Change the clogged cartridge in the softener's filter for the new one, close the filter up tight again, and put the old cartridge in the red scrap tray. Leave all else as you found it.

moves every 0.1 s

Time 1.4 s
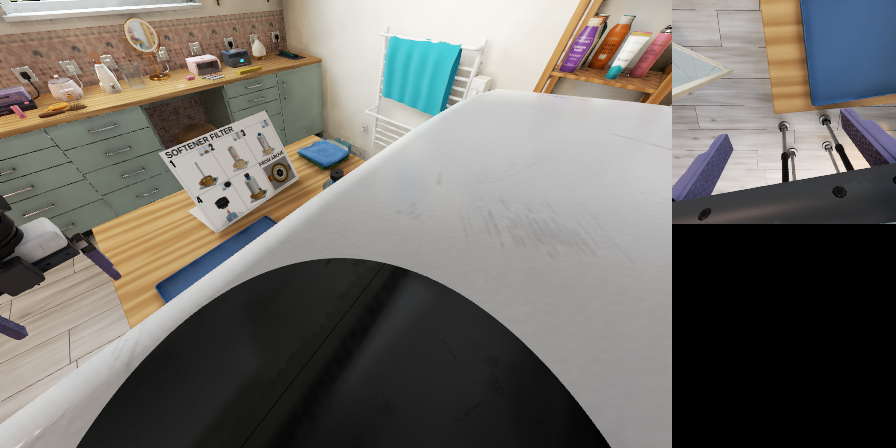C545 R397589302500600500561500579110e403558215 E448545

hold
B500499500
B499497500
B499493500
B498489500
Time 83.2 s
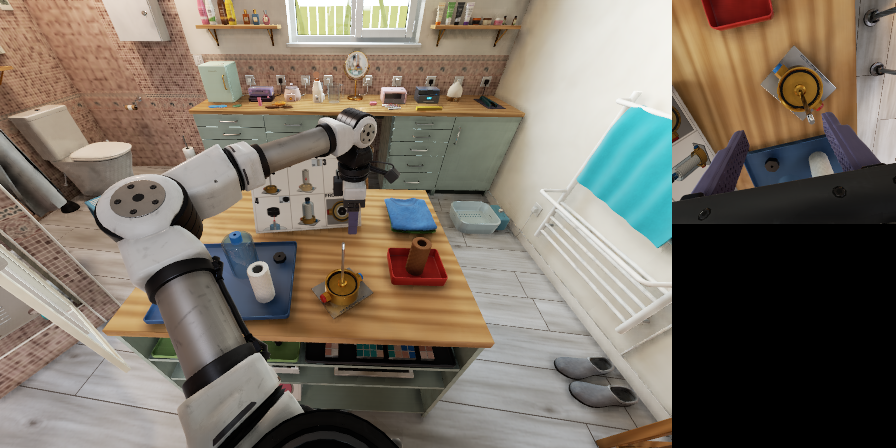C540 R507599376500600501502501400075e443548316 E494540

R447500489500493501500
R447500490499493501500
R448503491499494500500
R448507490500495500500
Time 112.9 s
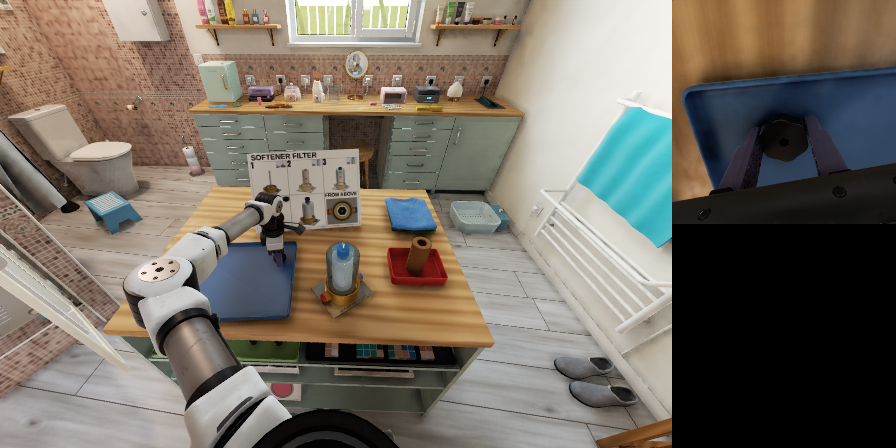C540 R451661399500600500519500402043e432583313 E494540

R500491501
R499483501
R499475500
R499465500
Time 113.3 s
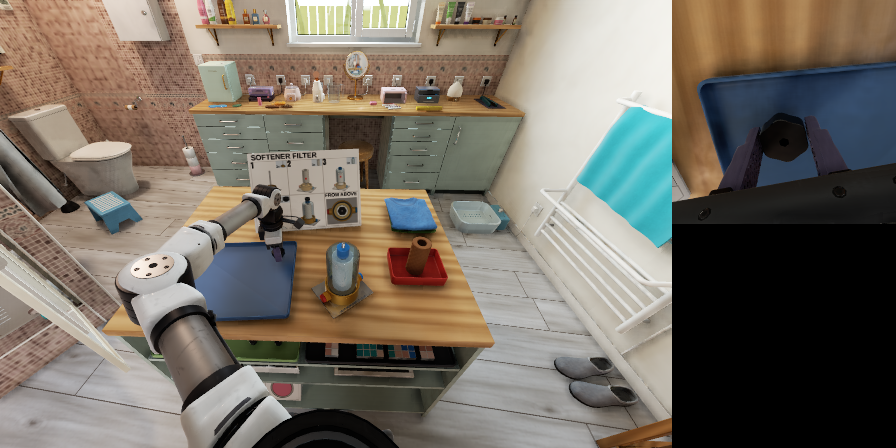C540 R451653400500600500519500402043e431579313 E494540

R500458500
R502455500
R504454498
R509455496
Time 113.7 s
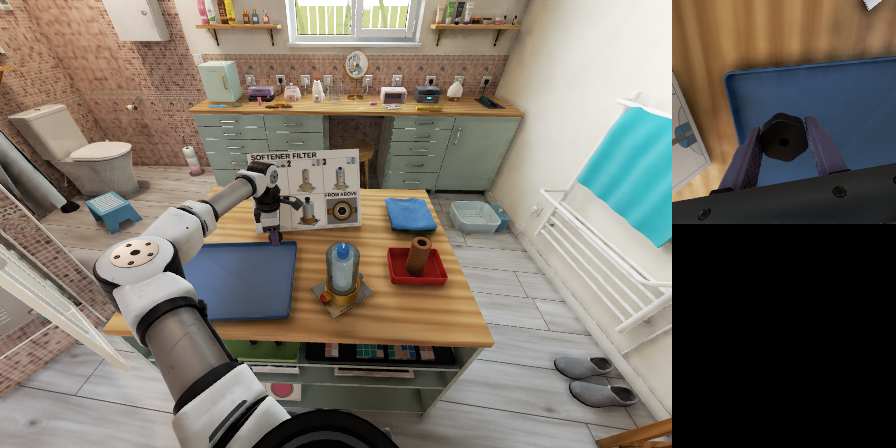C540 R452634399500600501519501402043e431570312 E494540

R516456493
R522459491
R523460490
R524461490
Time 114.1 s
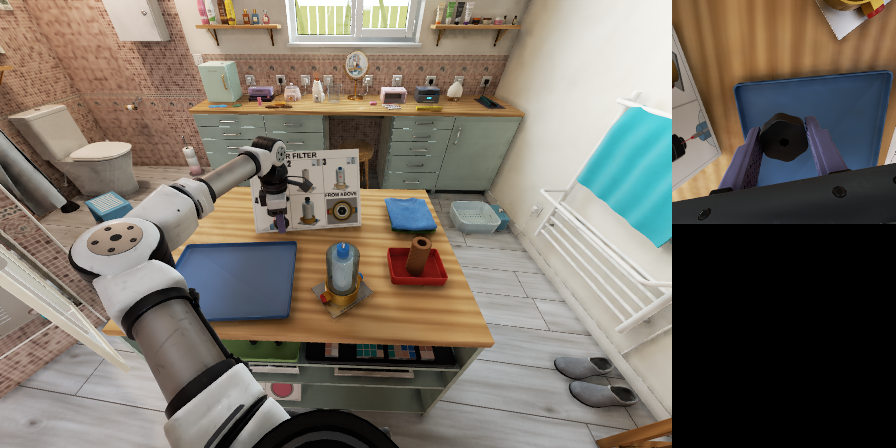C540 R459619396500600501519501402043e431560310 E494540

R524462489
R527465487
R530469484e503485497
R534478480
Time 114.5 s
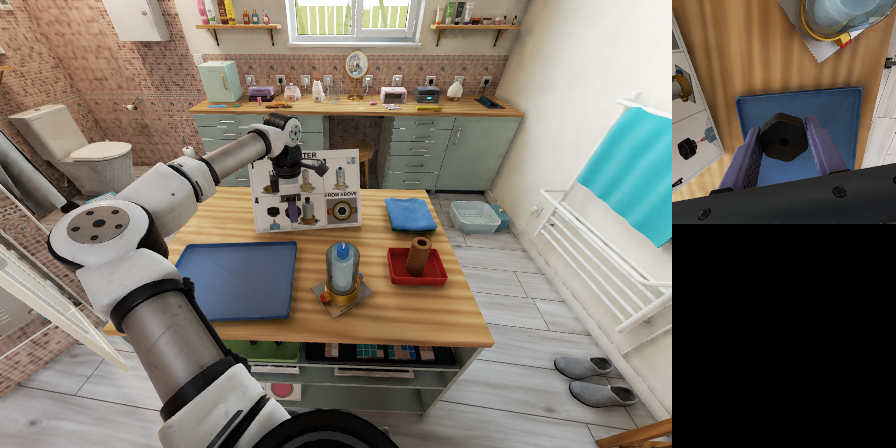C540 R472604390500600501519501402043e433552309 E494540

R537487477
R539494475
R540495475
R539496475
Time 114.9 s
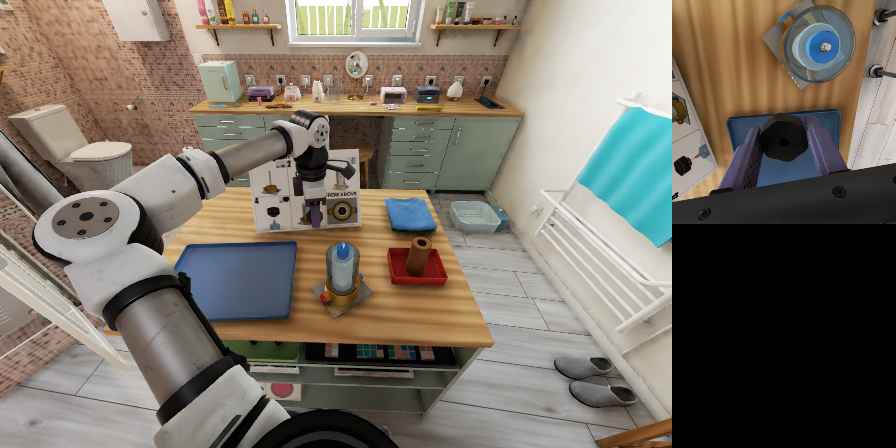C540 R488601380500600501519501402043e434548307 E494540

R538496475
R538497476
R536501478
R524511485
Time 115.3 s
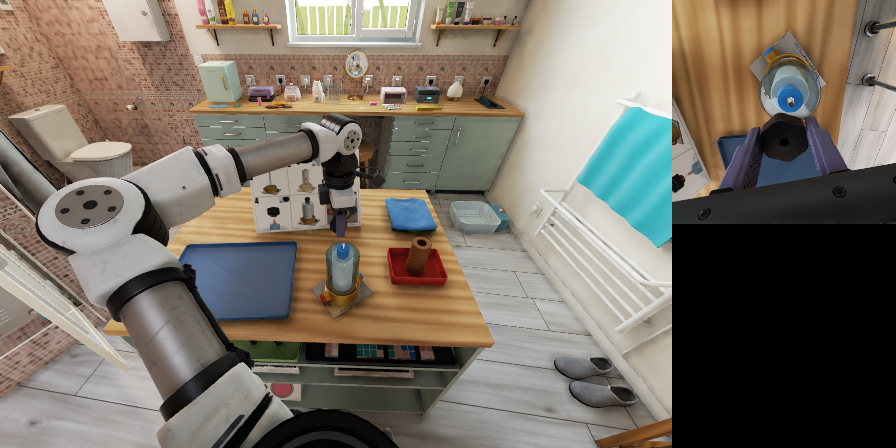C540 R501600371500600501519501402043e436545308 E494540

R512520492
R503519497e497511504
R501513500
R500506500
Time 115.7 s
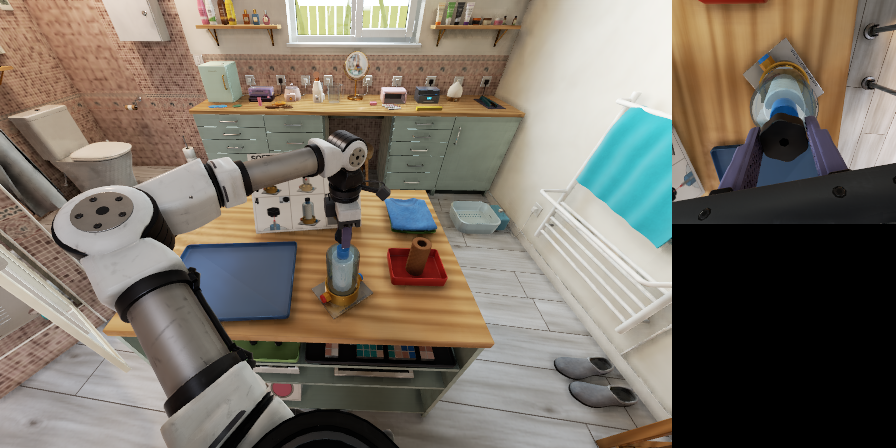C540 R504608369500600500519500402043e436548310 E494540

hold
hold
hold
R500501500
R500502500
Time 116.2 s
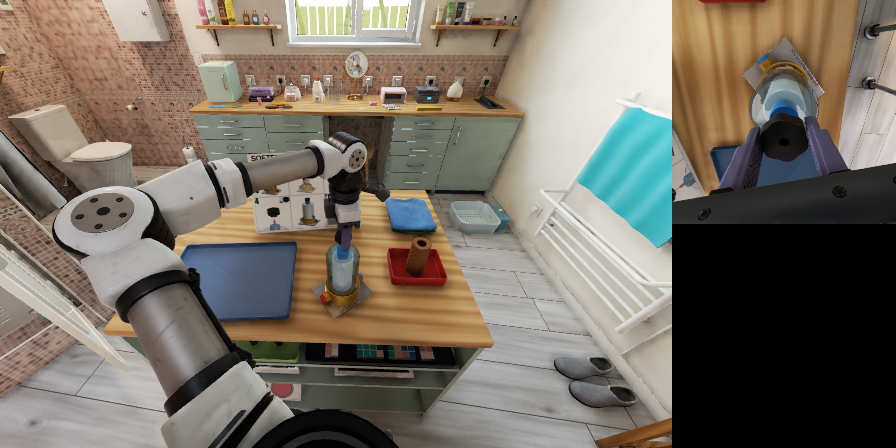C540 R504608369500600500519500402043e436549310 E494540

R500504500
R500505500
R500505499
R500505500
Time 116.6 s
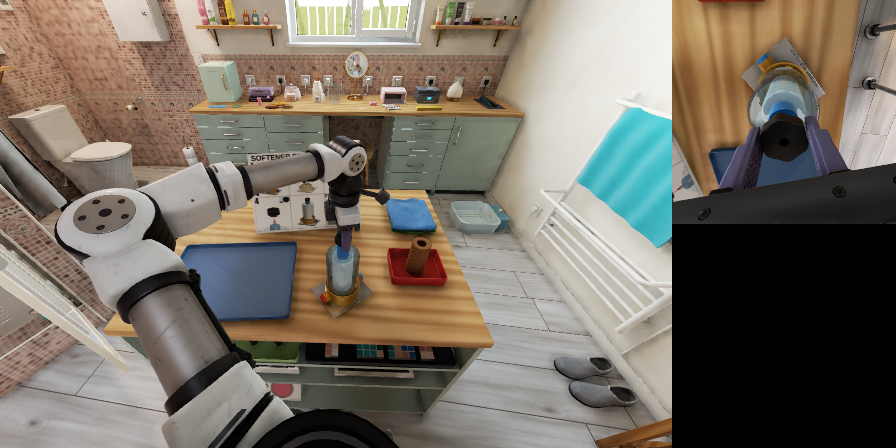C540 R504610369500600500519500402043e436549310 E494540

R500505500
R500504500
R500503500
R500503500
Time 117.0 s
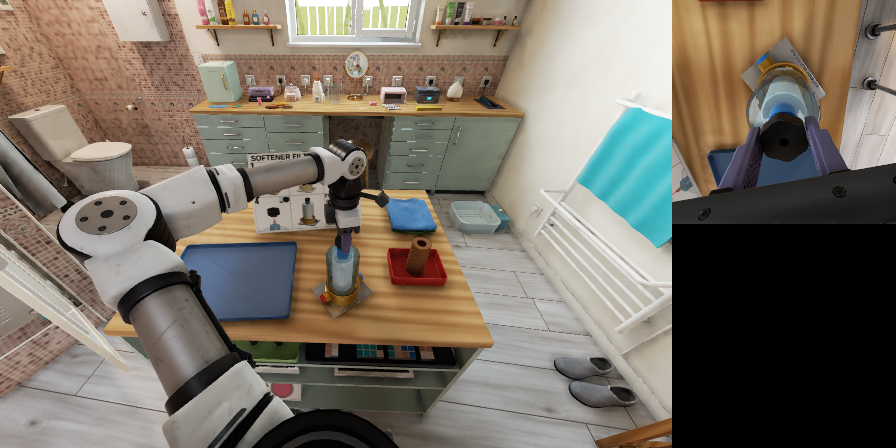C540 R504612369500600500519500402043e435550310 E494540

R500503500
R500502500
hold
hold
R499502500500504500500
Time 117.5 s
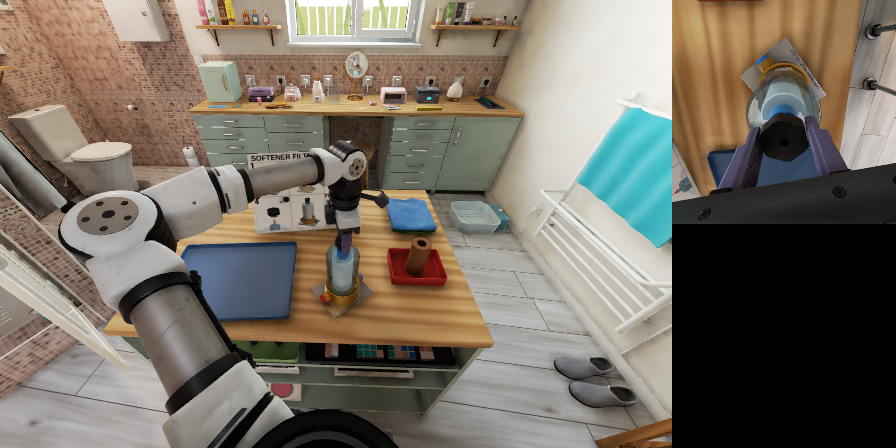C540 R504612369500600500518500402043e436550311 E494540

R500502500500509500500
R500502500500517500500
R500502500500525500500
R500502500500534500500
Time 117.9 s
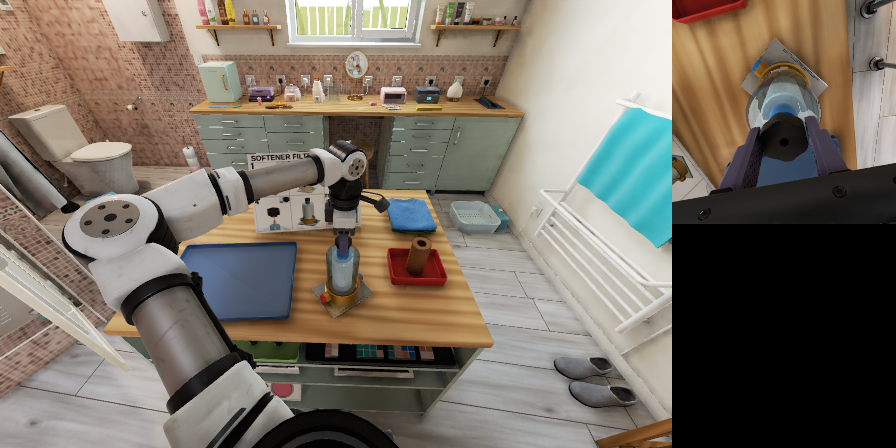C540 R504612369500600500491500400043e435552311 E494540

R499502500500542500500
R500502500500546500500
R500502500500548500500
R500502500500548500500e498515503
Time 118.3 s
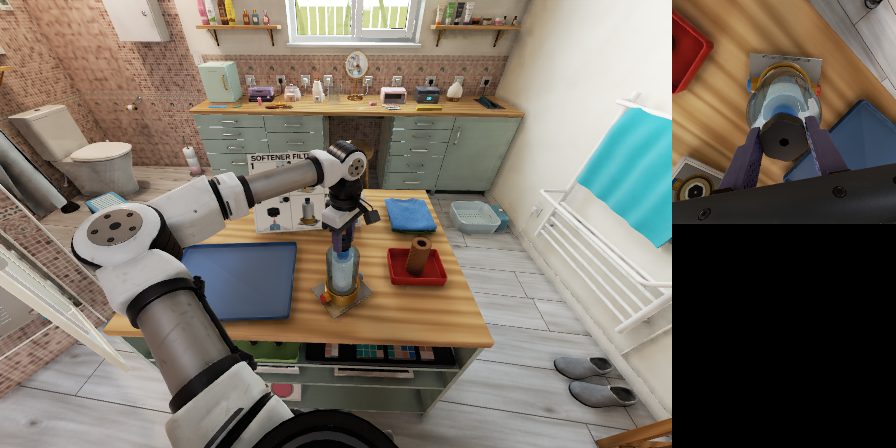C540 R504612369500600500433500425043e434556312 E494540

R500502500500549500500
R500502500500549500500
R500502500500549500500
R500502501500548500500
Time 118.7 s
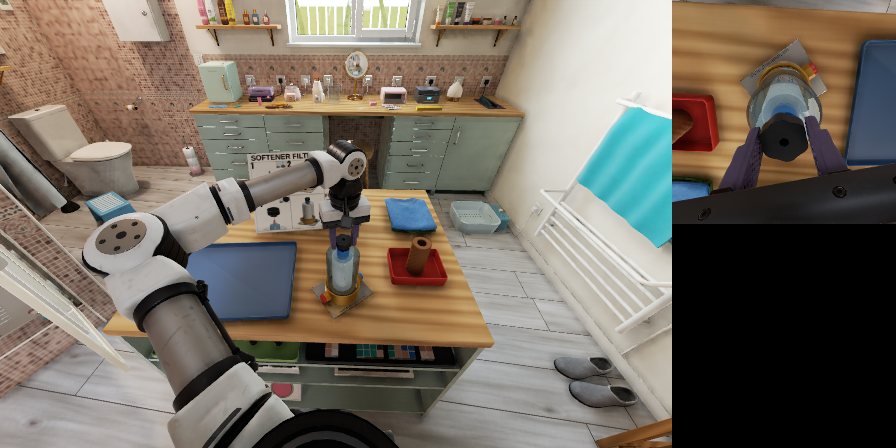C540 R504612369500600500403500475043e434560313 E494540

R500502501500548500500
R500502501500549500500
R500502501500549500500
R500502501500549500500
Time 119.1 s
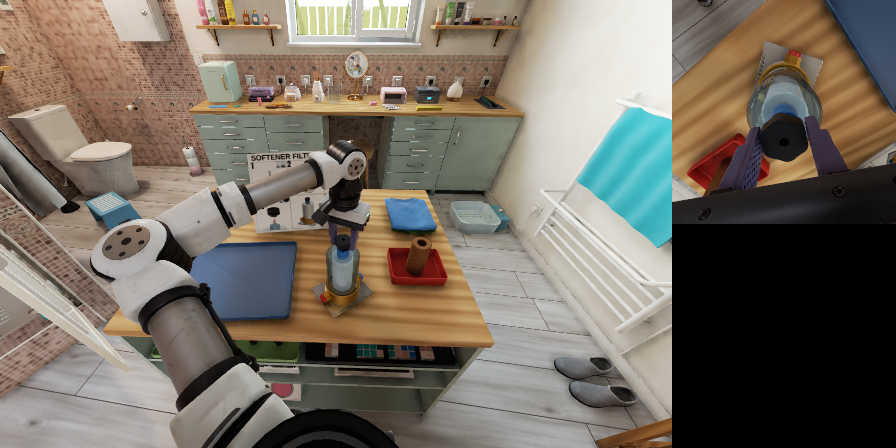C540 R504612369500600500413500549043e434564314 E494540

R500502501500549500500
R501502501500549500500
R501502501500548500500e500512503
R501502501500548500500
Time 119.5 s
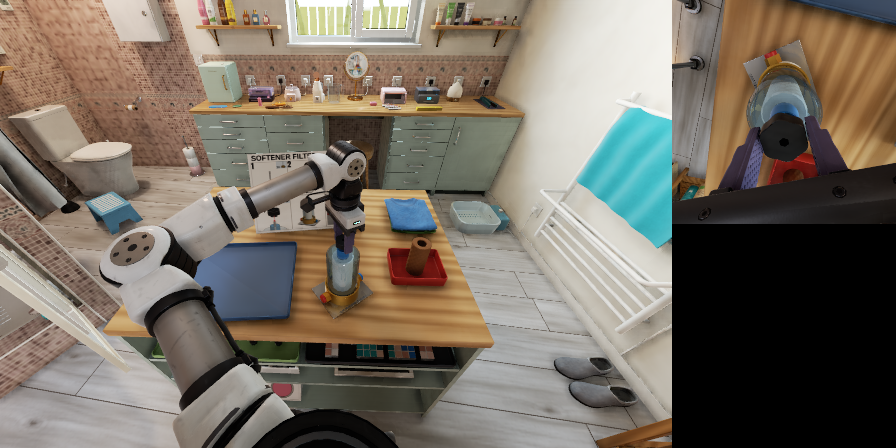C540 R504612370500600500455500589043e434567314 E494540

R500502501500549500500
R500502500500549500500e500501500
R500502500500549500500e500492498
R501502500500549500500
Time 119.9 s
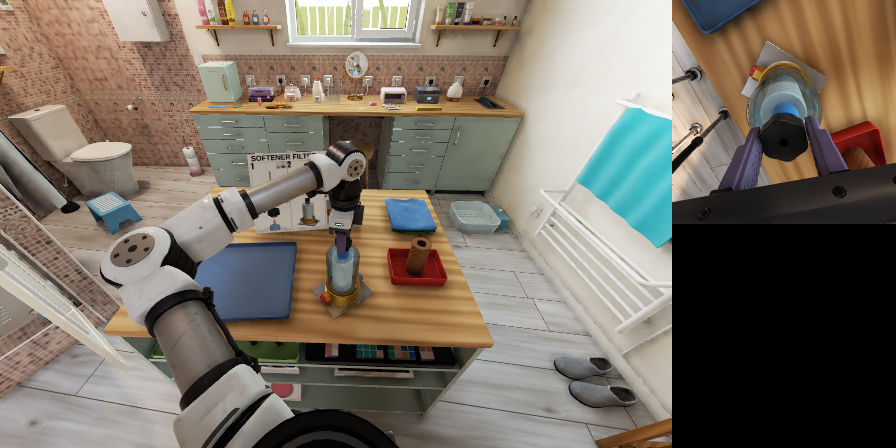C540 R504612370500600500529500596043e434568314 E494540

R501502500500548500500
R500502500500548500500
R500502500500549500500
R500502500500549500500
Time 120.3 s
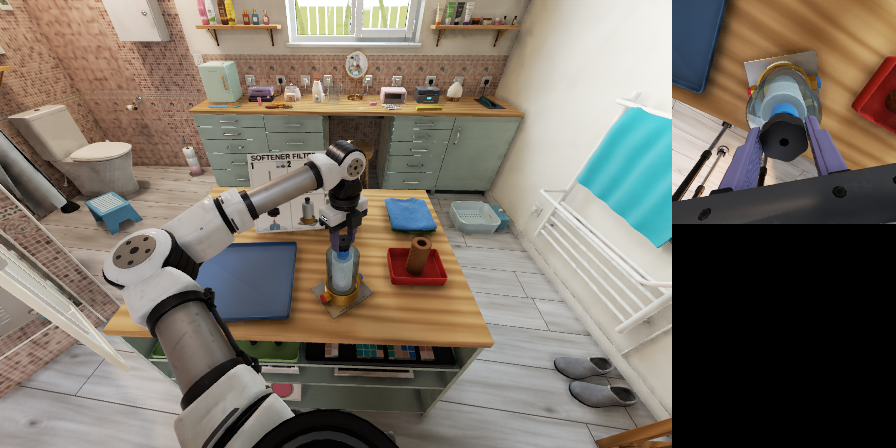C540 R504612370500600500582500557043e434569315 E494540

R500502500500549500500e500493499
R500502500500548500500
R500502500500546500500
R500502500500539500500
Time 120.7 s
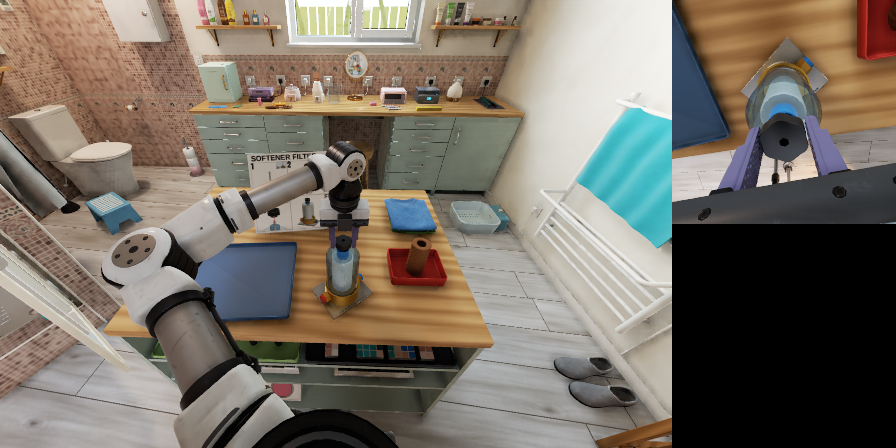C540 R504613369500600500600500496043e434568315 E494540

R500502500500532500500
R500502500500523500500
R500502500500514500500
R500502500500507500500
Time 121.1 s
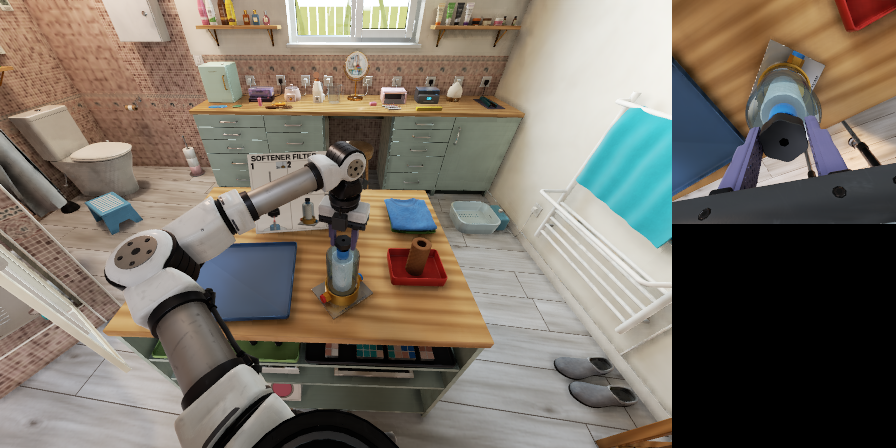C540 R504613369500600500595500468043e434570315 E494540

hold
hold
R500500500500500500514
R500499500500499500512
R500498500500493500500
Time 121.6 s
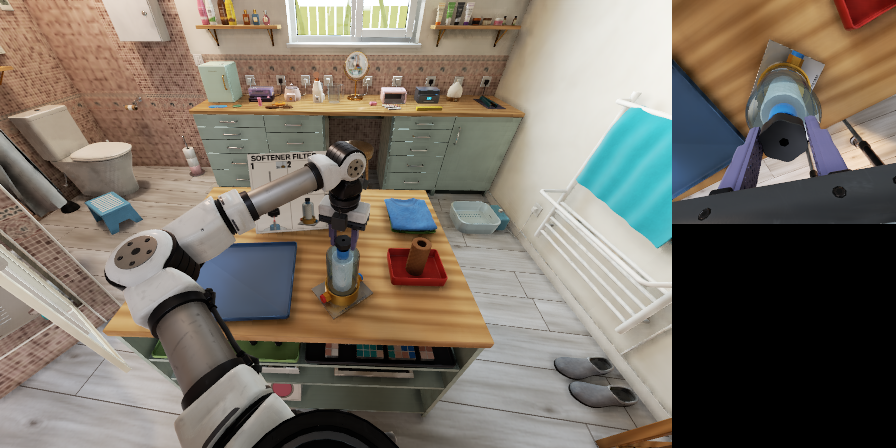C540 R504613369500600500595500468043e434569315 E494540

R500498500500484500500
R500498500500470500500
R500498500500457500500
R500498500500449500500
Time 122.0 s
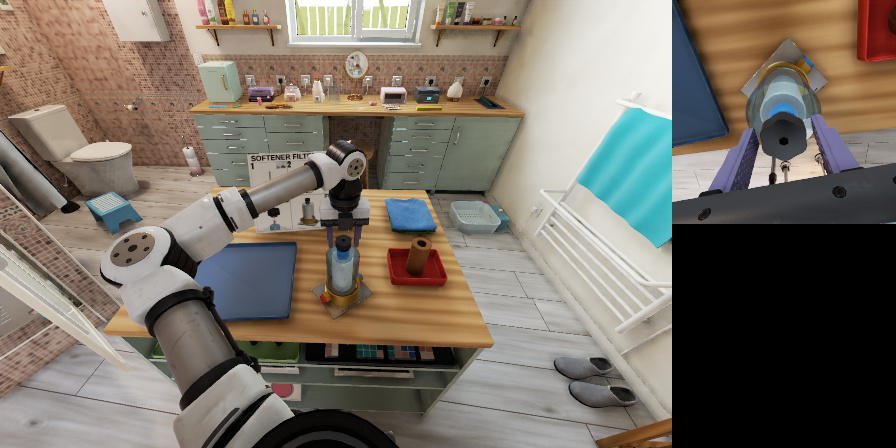C540 R504612369500600500600500505055e434568314 E494540

R500500500500446500500
R500501500500445500500
R500500500500445500500
R500500500500445500500
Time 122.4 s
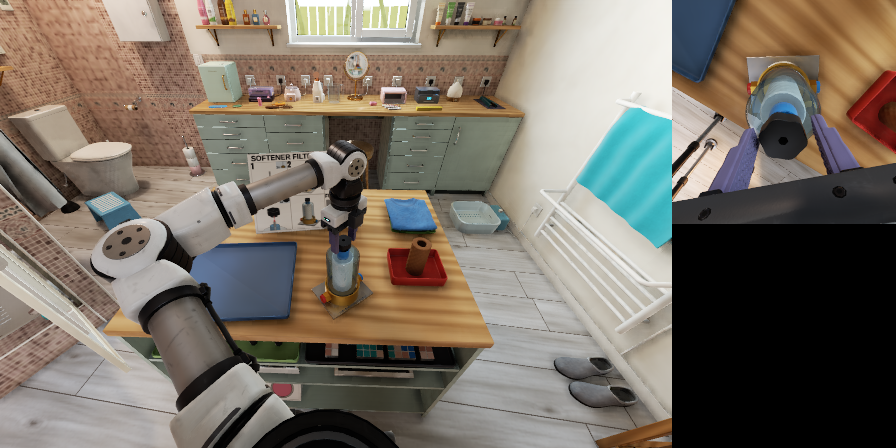C540 R504612370500600500561500579055e434563314 E494540

R500500500500445500500
R500500500500445500500
R500500500500445500500
R499500500500445500500
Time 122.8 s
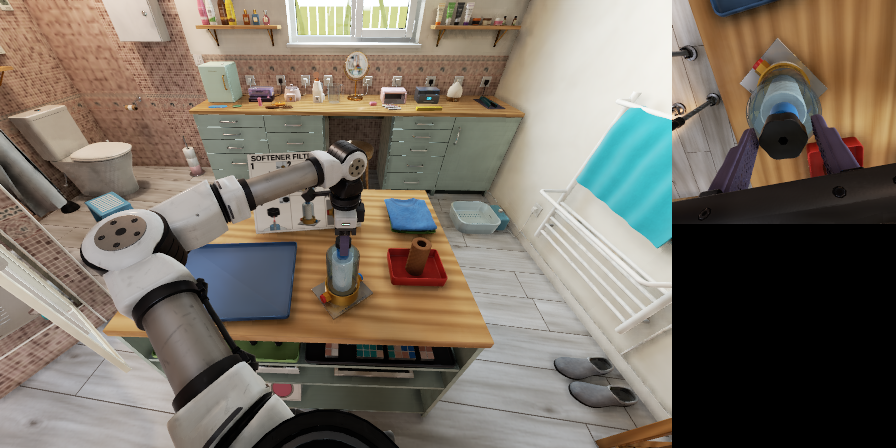C540 R504612370499600500497500600055e434559313 E494540

R500500500500445499500
R500500500500445500500
R500500500500445500500
R500500500500445500500
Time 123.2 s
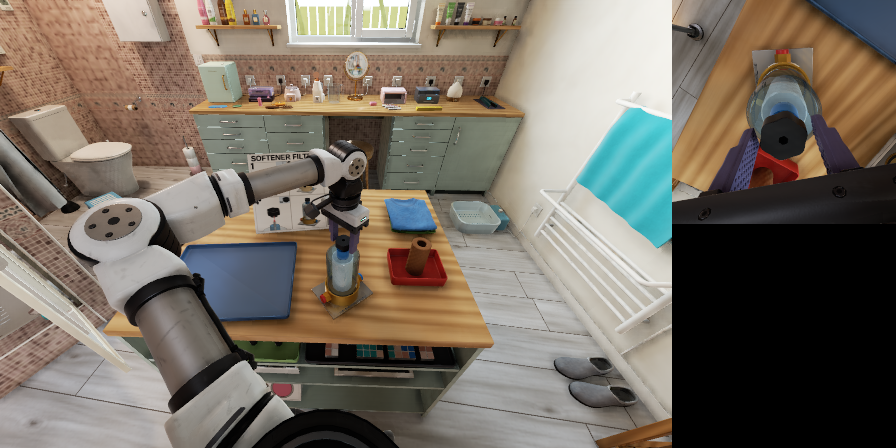C540 R504612370500600500422500562055e435554312 E494540

R500500500501445500500
R500500499500445500500e500496498
R500500500500445500500e500500499
R499500500500445500500
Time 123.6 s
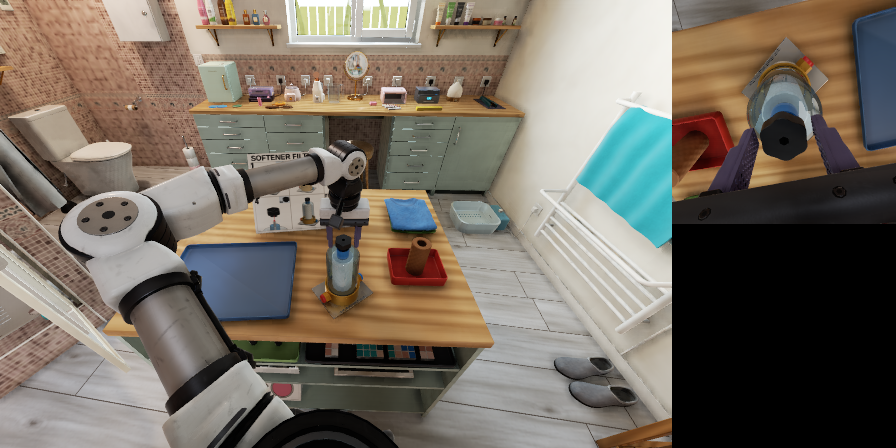C540 R504612369500600500401500490055e435550311 E494540

R500500500500445500500e500501500
R500499500500445500500e499503501
R500501500500445500500
R500500501500445500500e500500500
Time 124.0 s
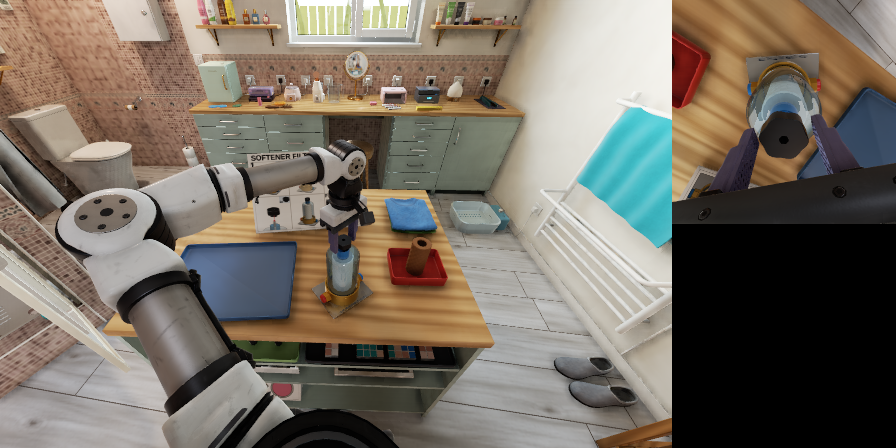C540 R504612369500600500436500423055e436549310 E494540

R500500500500445500500e500502501
R500500500500447500500
R500500500500451501500
R501500499500462500500
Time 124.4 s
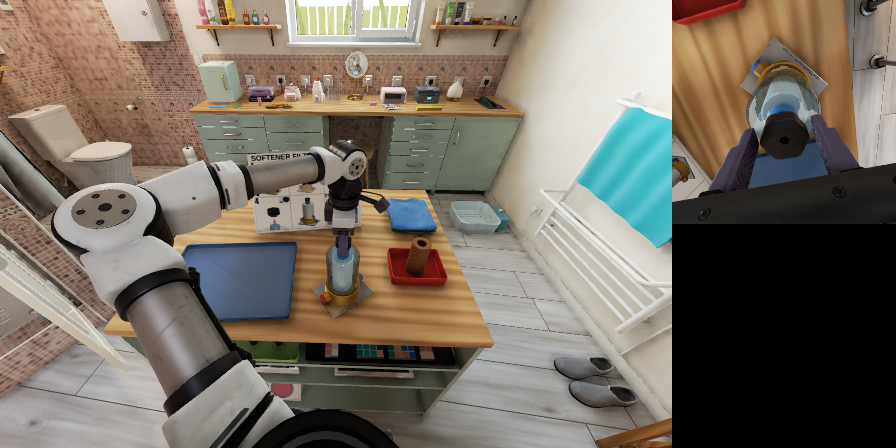C540 R504612369500600500502500400055e436547310 E494540

R500500500500475500500
R499500500500487500500
hold
hold
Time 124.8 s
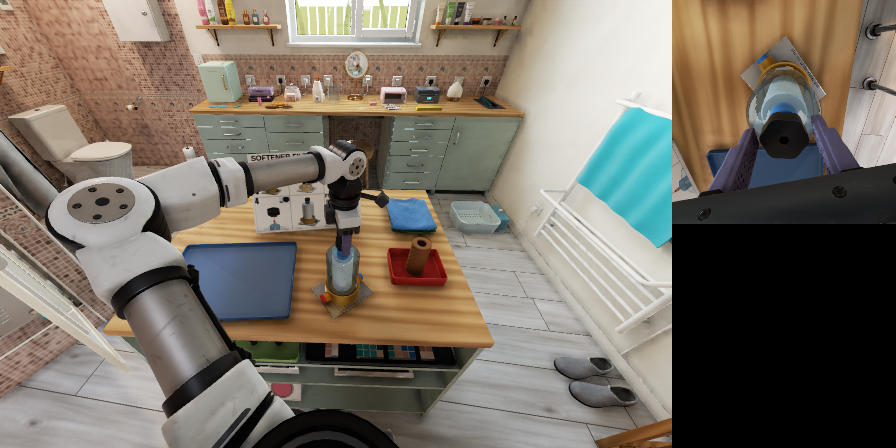C540 R504612369500600500519500402055e437545309 E494540

R500500500500501500460
R500500500500500500460
R500500500500500500460
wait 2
R500500500500500500460
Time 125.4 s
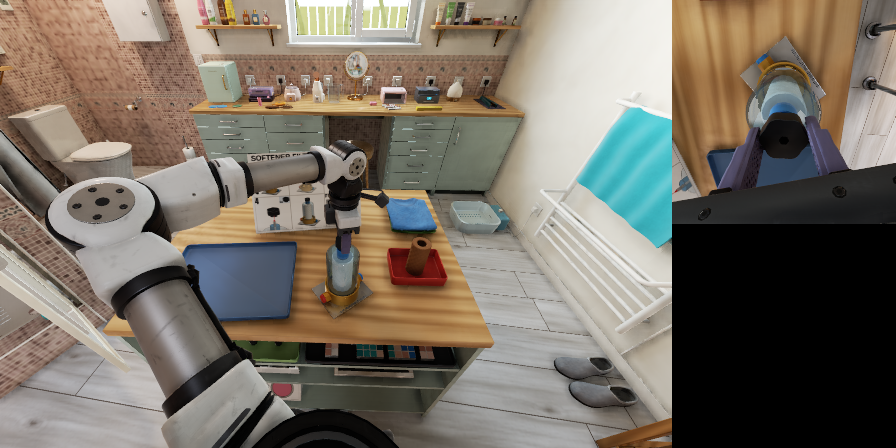C540 R504612369500600500519500402043e437545309 E494540

R500500500500500500490
R500500500500500500490
R500500500500500500490
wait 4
R500500500500506500500
R500500500500513500500e498508502
R500500500500525500500
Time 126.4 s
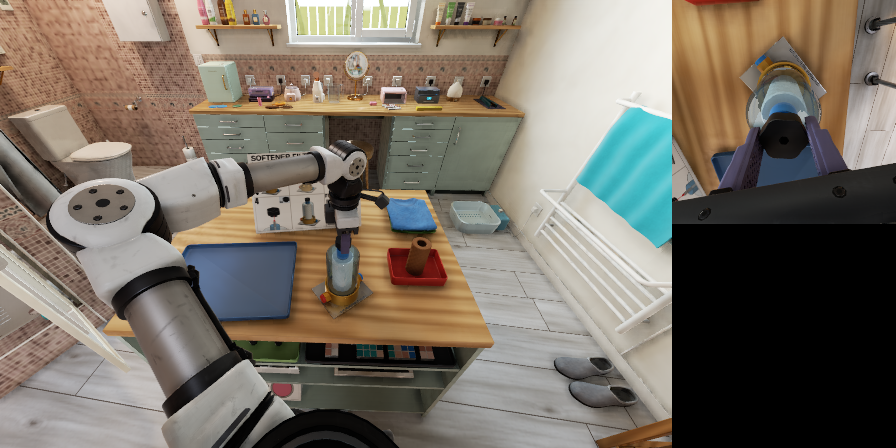C540 R504612369500600500511500401043e437546310 E494540

R500500500500537500500
R500500500500547500500
R500500500500553500500
R500500500500557500500
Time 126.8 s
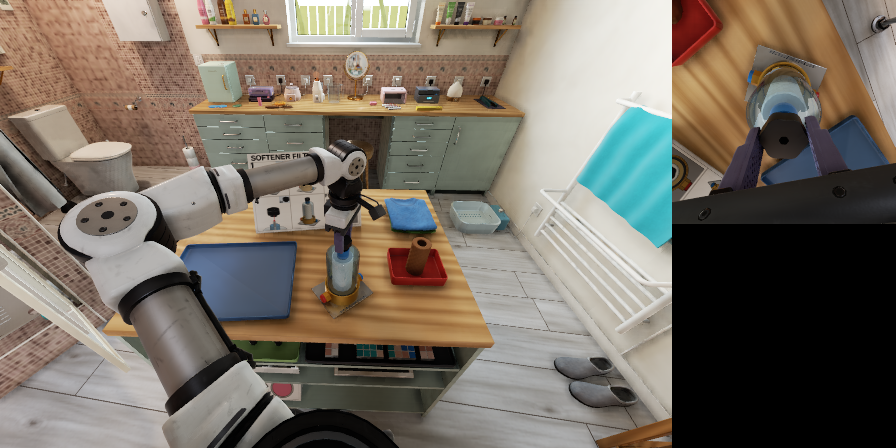C540 R504612369500600500452500412043e435551311 E494540

R500500500500558500500
R500500500500557500500
R500500500500557500500
R500500500500557500500
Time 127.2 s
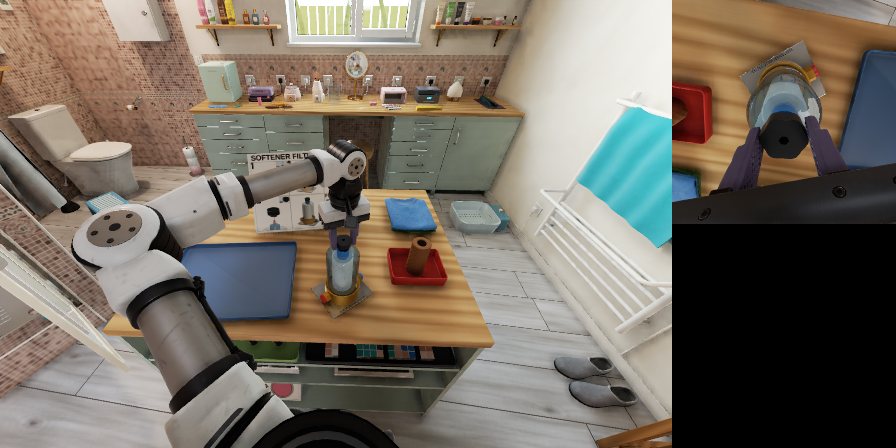C540 R504612369500600500403500474043e434557312 E494540

R500500500500557500500e498516504
R500500500500557500500
R500500500500557500500
R500500500500558500500
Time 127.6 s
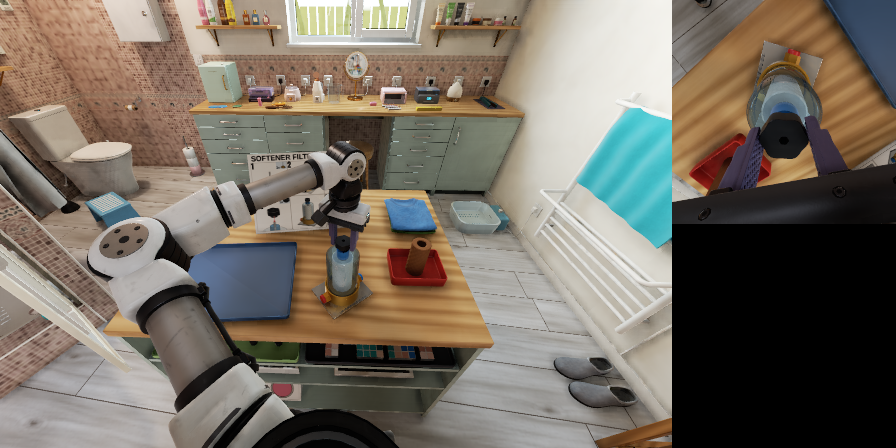C540 R504613369500600500410500543043e434563313 E494540

R500500500500558500500
R499500500500557500500
R499500500500557500500
R499500500500557500500
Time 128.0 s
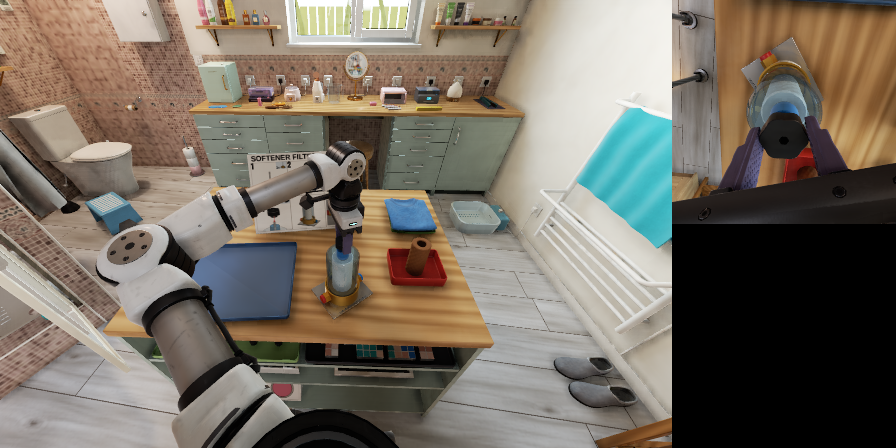C540 R504613370500600500469500595043e433567314 E494540

R499500500500557500500
R499500500500557500500
R499501500500558500500e500496499
R499501500500558500500
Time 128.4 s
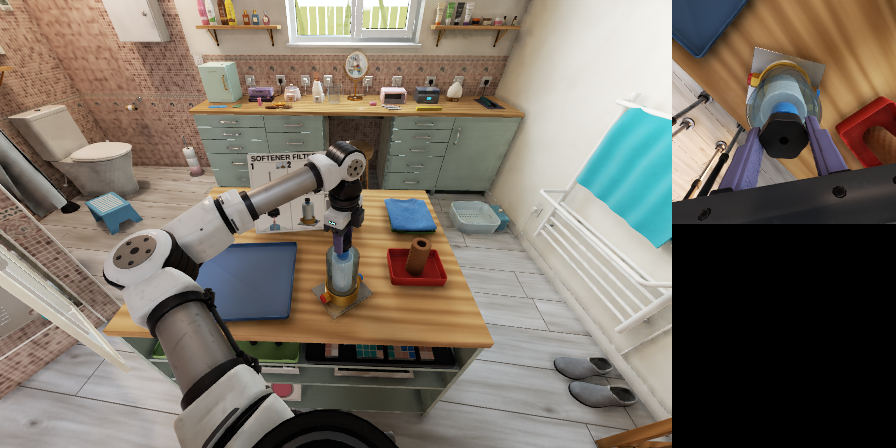C540 R504613369500600500556500583043e434568314 E494540

R499501500500557500500
R499500500500557500500
R499500500500556500500
R500500501500552500500e500494499
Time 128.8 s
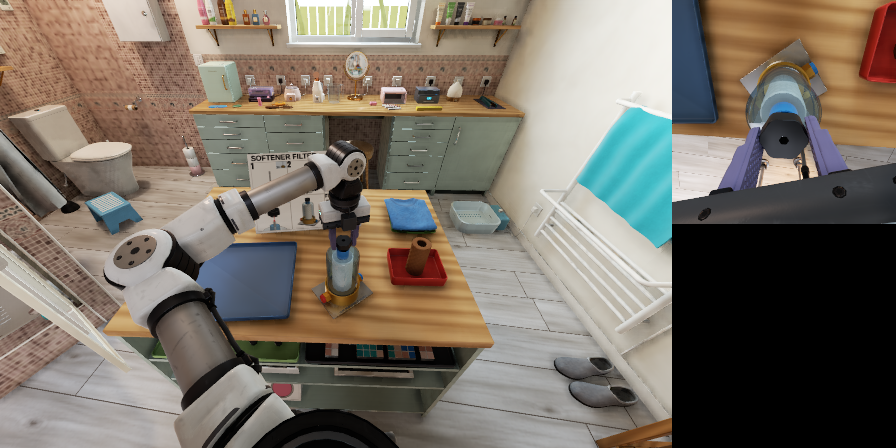C540 R504612369500600500596500527043e434569315 E494540

R500501501500545500500e499488497
R500501501500532500500
R500501501500520500500
R500501500500510500500
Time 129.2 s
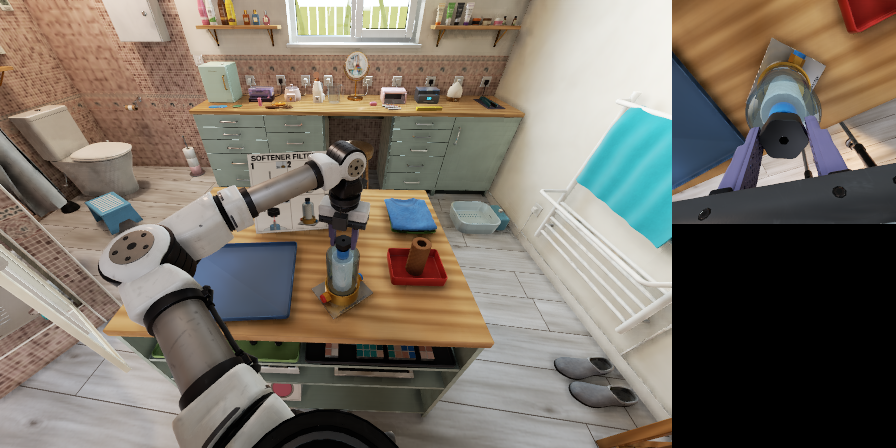C540 R504612369500600500596500472043e434567314 E494540

hold
hold
R500500501500500500514
R500500501500500500511
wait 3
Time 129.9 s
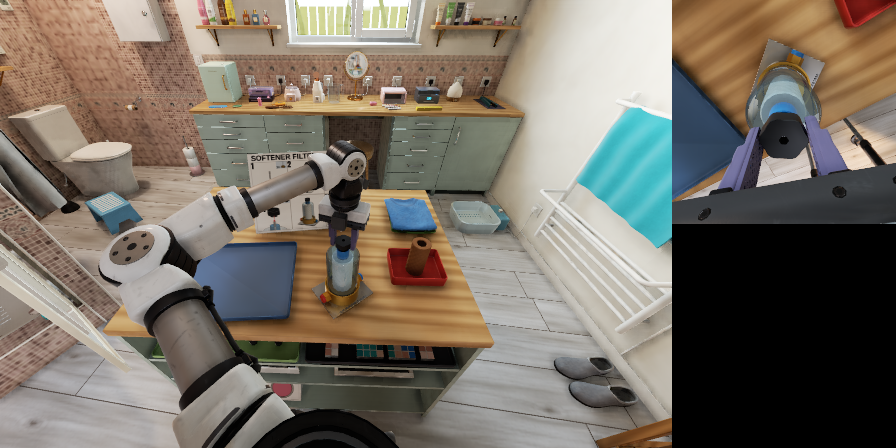C540 R504612369500600500594500467043e434567314 E494540

hold
hold
hold
R500500500500498500500
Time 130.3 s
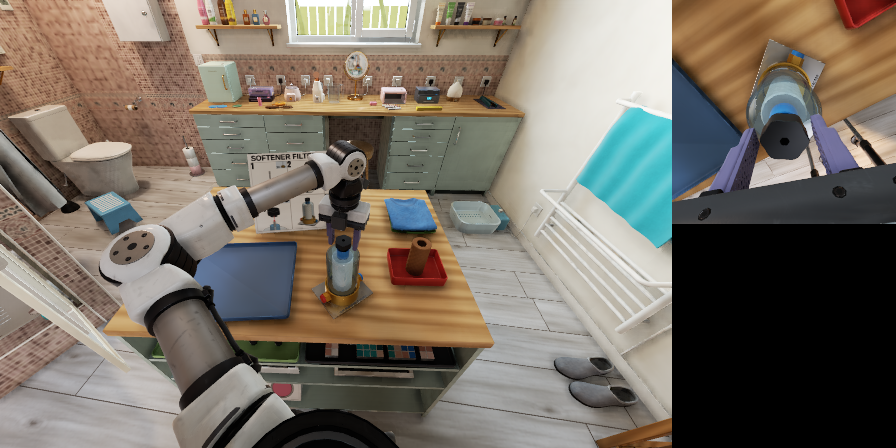C540 R504612369500600500594500467054e434567314 E494540

R500500500500493500500
R500500500500484500500
R500500499500470500500
R500500499500457500500
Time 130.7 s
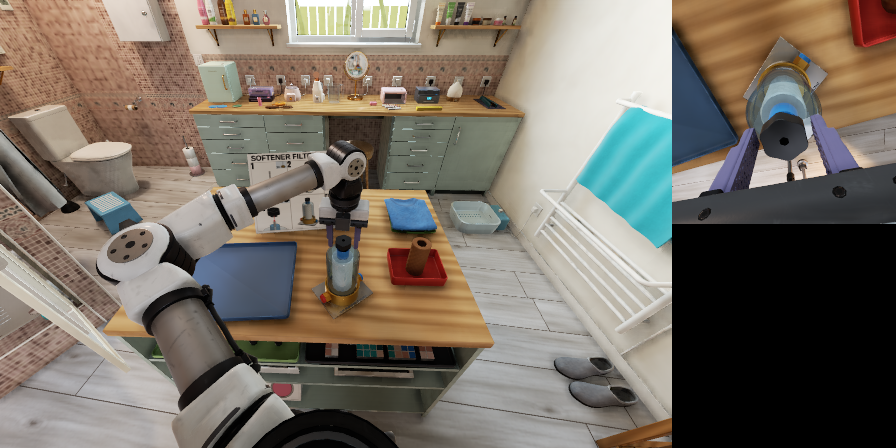C540 R504613369500600500600500497054e434566314 E494540

R500500500500449500500
R500499501500446500500
R500499500500445500500
R500500500500445500500
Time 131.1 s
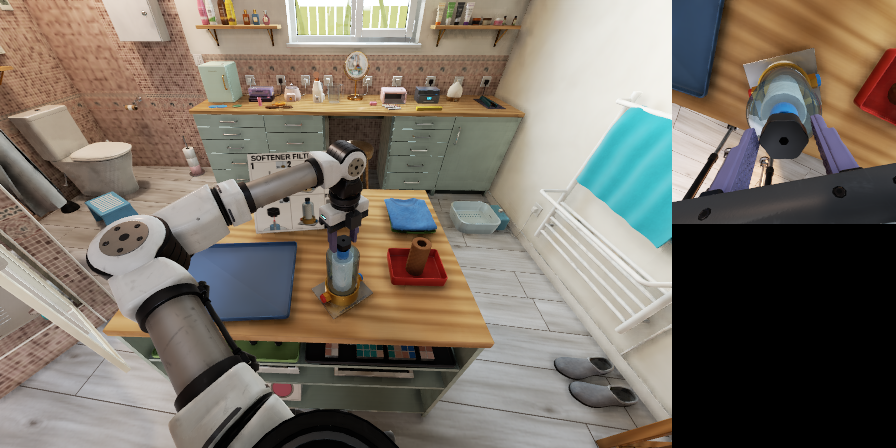C540 R504612369500600500575500566054e434562313 E494540

R500500500501445500500
R500500500500445500500
R500500499500445500500
R500500500500445500500
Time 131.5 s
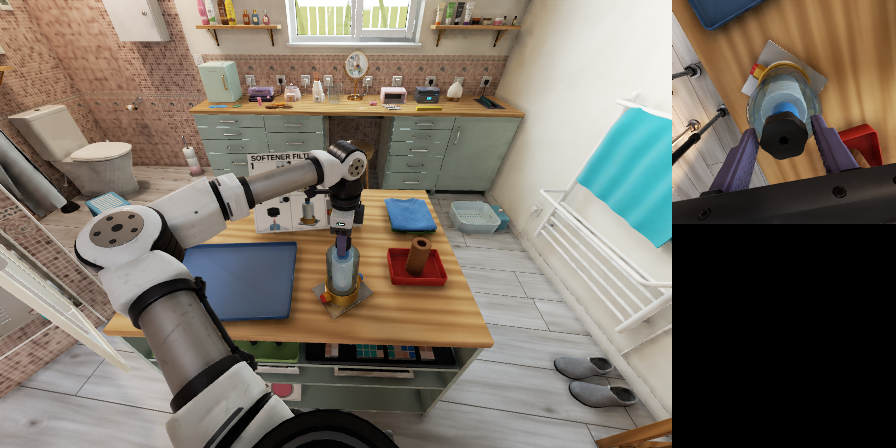C540 R504612369500600500507500600054e434557312 E494540

R500500500500445500500
R500500500500445500500
R500500500501445500500
R500500500500445500500
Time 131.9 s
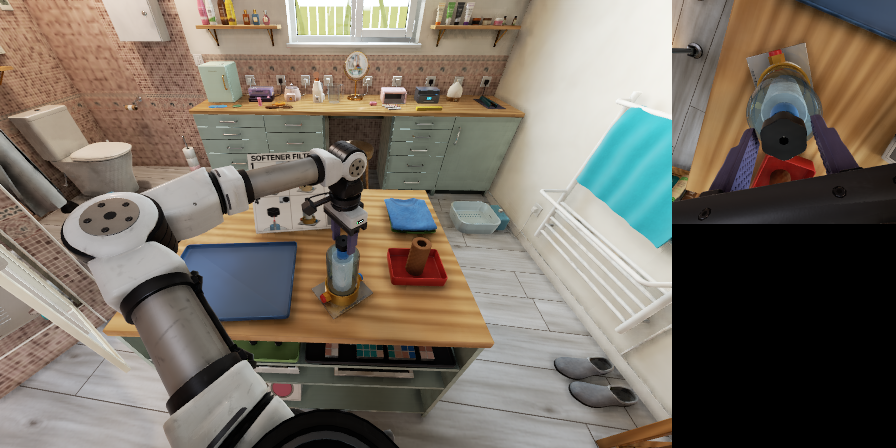C540 R504613369500600500435500576054e435551311 E494540

R500500500500445500500e499500499
R500500500500445500500e499504500
R500500500500445500500
R500499500500445500500e499501500
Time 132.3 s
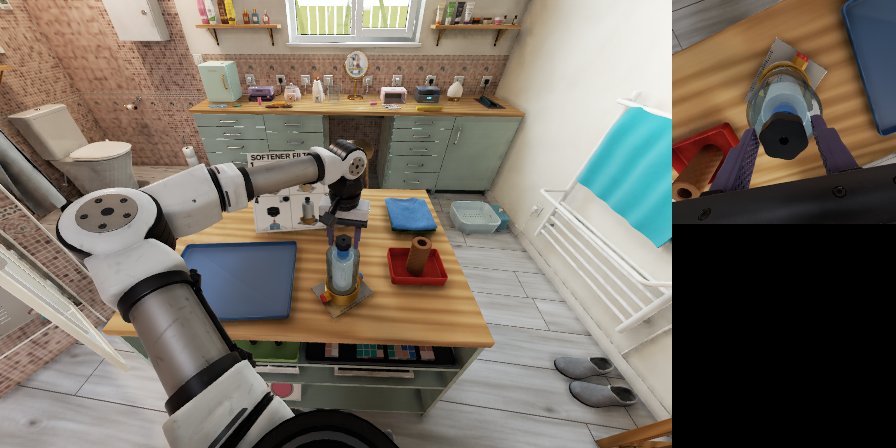C540 R504612369500600500400500509054e436549310 E494540

R500499500500445500500e498502500
R500501500500445500500
R499501500500445500500e500501500
R500500500500445500500e499503500
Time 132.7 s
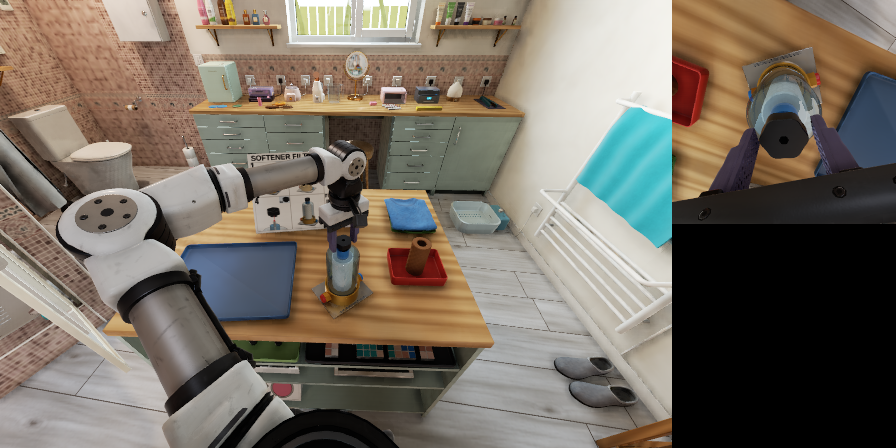C540 R504612369500600500417500444054e436550310 E494540

R500501500500445500500
R500500500500446501500e500500501
R500499500500447500500e499503501
R500500500500450500500
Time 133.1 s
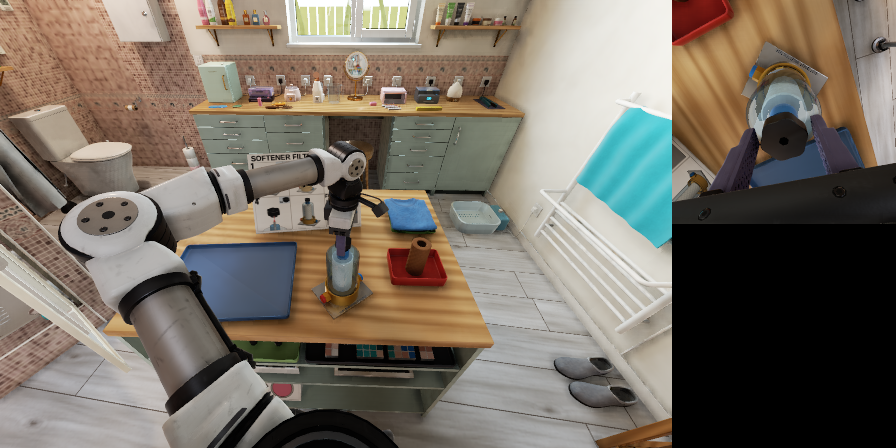C540 R504613369500600500478500402054e435551311 E494540

R499500500500462500500
R501500500500475500500
R500500500500488500500
hold
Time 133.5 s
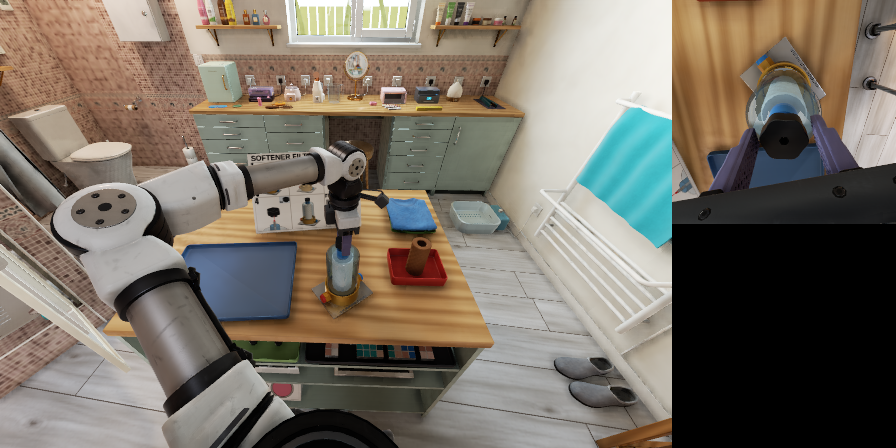C540 R504612369500600500519500402054e436547310 E494540

hold
R500500500500500500460
R500500500500500500460
R500500500500500500460
hold
R500500500500500500460
